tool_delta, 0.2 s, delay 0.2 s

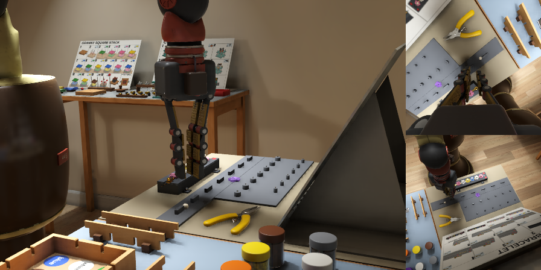R -31 220 789, 0 100 1, -88 0 -48, 15. Camera 287, 0 21 98, 100 2 0

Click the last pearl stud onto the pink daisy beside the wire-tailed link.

R540515506500501471500
